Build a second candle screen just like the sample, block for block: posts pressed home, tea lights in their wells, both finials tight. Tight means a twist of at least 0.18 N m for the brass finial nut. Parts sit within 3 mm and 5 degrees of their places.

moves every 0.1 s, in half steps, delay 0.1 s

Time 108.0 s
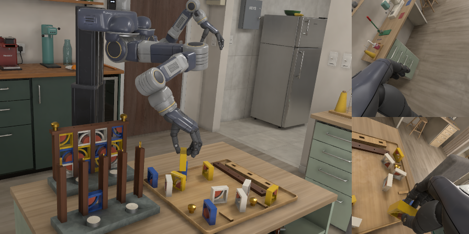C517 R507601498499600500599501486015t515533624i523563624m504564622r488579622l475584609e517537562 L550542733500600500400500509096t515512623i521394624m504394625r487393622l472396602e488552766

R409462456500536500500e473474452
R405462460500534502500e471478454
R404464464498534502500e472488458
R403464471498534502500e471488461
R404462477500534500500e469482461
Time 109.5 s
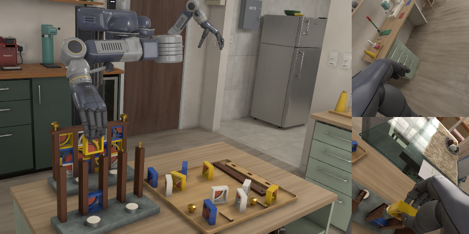C517 R448586480498600502563503423015t515533624i523563624m504564622r488579622l475584609e494530534 L550542732500600500400500509096t515512623i521394624m504394625r487393622l472396602e488552766

hold
hold
R498504502500502500500
R500508502500504500500
R500510502502504500500
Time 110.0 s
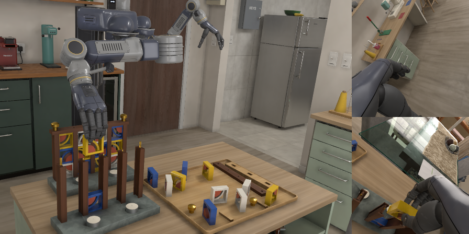C517 R448587481497600502562503422015t515533624i523563624m504564622r488579622l475584609e495530534 L550542732500600500400500509096t515512623i521394624m504394625r487393622l472396602e488552766

R498510502502504500500
R496510503
R498508502
R498508502
R498510500
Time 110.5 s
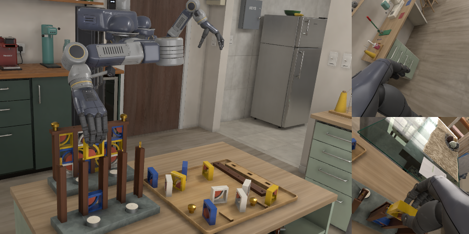C517 R448590481498600503561503421015t515533624i523563624m504564622r488579622l475584609e495532534 L550542732500600500400500509096t515512623i521394624m504394625r487393622l472396602e488552766

R498510500
R496510501
R496508501
R498504500
hold
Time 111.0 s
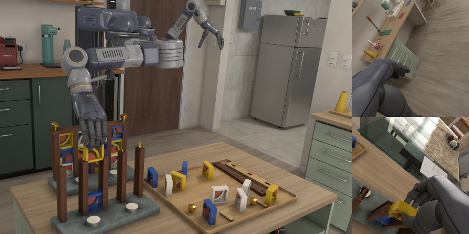C517 R448593481498600503561503421015t515533624i523563624m504564622r488579622l475584609e495533534 L550542732500600500400500509096t515512623i521394624m504394625r487393622l472396602e488552766

hold
hold
R498524502e498506498
R498548502e502518500
R498560500e500530498
R498564500e498534498
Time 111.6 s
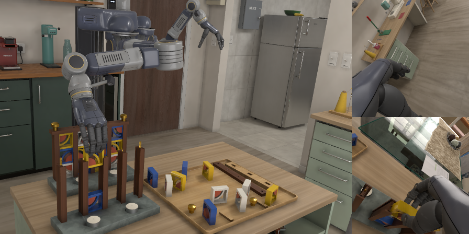C517 R448598481498600503561503421015t515533624i523563624m504564622r488579622l475584609e495535534 L550542733500600500400500509096t515512623i521394624m504394625r487393622l472396602e488552766

R498566500e500534500
R498562500e496532499
R498552500e496526499
R498540500
R498522502
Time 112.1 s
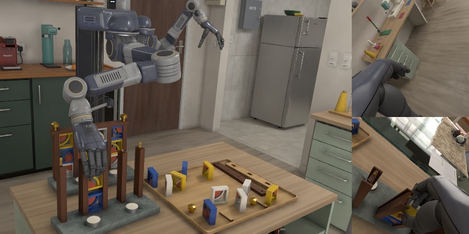C517 R448617481498600503561504421015t515533624i523563624m504564622r488579622l475584609e493546533 L550542732500600500400500509096t515512623i521394624m504394625r487393622l472396602e488552766

hold
hold
hold
R498498500t500507498i500497499m500497499
Rt501500500i500499500m500499500
Rt500498500i500502500m500502500r500502500l500502500
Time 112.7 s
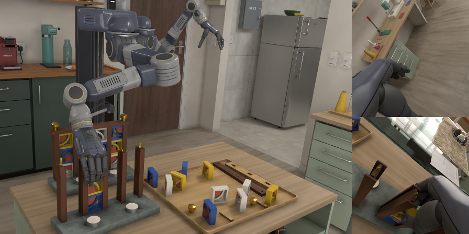C517 R448619481498600502561503421016t515533624i523563624m504564623r488579622l475584609e493546533 L550542732500600500400500509096t515512623i521394624m504394625r487393622l472396602e488552766

Rt500497500i500503500m500503500r500503500l501501500
Rt500497500i500504500m500504500r500505500l501502500
Rt500490500i500509501m500509501r500508500l500504500
Rt500488500i499509501m500509502l499506500
Rr500502500l498502501
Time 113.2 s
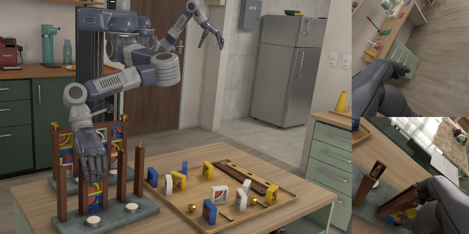C517 R448619481498600502561503421030t515525625i523570625m504571623r488586622l475588609e493546533 L550542733500600500400500509096t515512623i521394624m504394625r487393622l472396602e488552766

Ri499504500r500497500
Ri499502500r500494500l499497501
Rr500493500l499495500
Rr500493500l499494500
R498484500l500493499
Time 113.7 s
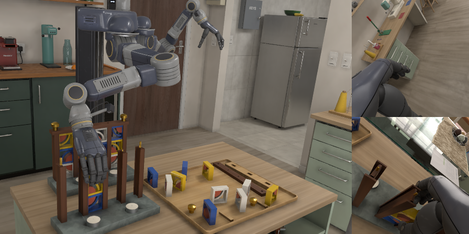C517 R448619481498600502561503421043t515518624i521576625m504576625r488582622l473587610e493546533 L550542733500600500400500509096t515512623i521394624m504394625r487393622l472396602e488552766

R498456500l500495500
R498432500m500501501e511462504
R496418503e509452503
R503412504e514452510
R517414505e519456517
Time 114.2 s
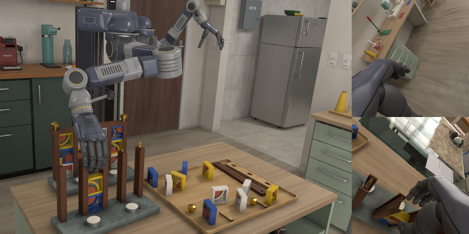C517 R448605481497600502561503421044t515518624i521576625m504576625r488577622l472579609e495539534 L550542732500600500400500509096t515512623i521394624m504394625r487393622l472396602e488552766

R541430513500504500500e541462537
R573454523500508500500e564472564
R597470529500510500500e576482584
R601476532500510500500e577488598
R601478532500510500500e565490602
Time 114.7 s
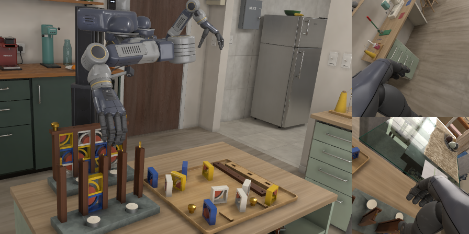C517 R467588487497600502556503417044t515518624i521576625m504577626r488577622l472579609e512529553 L550542732500600500400500509096t515512623i521394624m504394625r487393622l472396602e488552766

R601486532500512498500e556498608
R601496530500512498500e546506608
R599508531500510500500e535514605
R599524529500510500500e526520601
R596538527498510498500e517528592
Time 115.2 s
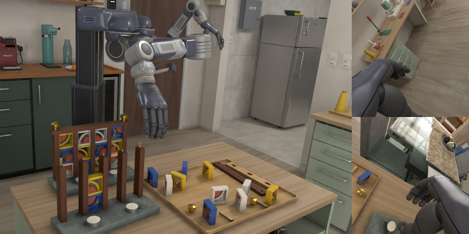C517 R495587496498600502547502412044t515518624i521576625m504577626r488577622l472579609e523531582 L550542733500600500400500509096t515512623i521394624m504394625r487393622l472396602e488552766

R590550526498510498500e509534582
R584560525500508498500e505536570
R580568524500508500500e500540559 Le502498498
R575572521500508500500e497542551
R573576521498508498500e494542544
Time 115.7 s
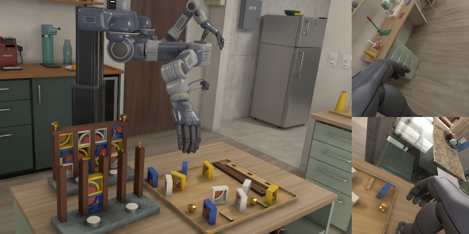C517 R518601503499600501539502408044t515518624i521576625m504577626r488577622l472579609e524539598 L550542733500600500400500509096t515512623i521394624m504394625r487393622l472396602e488552766

R573574523498508498500e493536540
R574574525500508500500e493532528
R573574523500508500500e493534518
R564564519498506498500e494532509
R549548513498506498500
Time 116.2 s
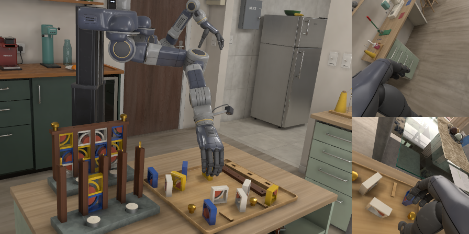C517 R539622510499600501532501405044t515518624i521576625m504577626r488577622l472579609e522549607 L550542733500600500400500509096t515512623i521394624m504394625r487393622l472396602e488552766

R530528509
R511512504
R500502500
hold
hold
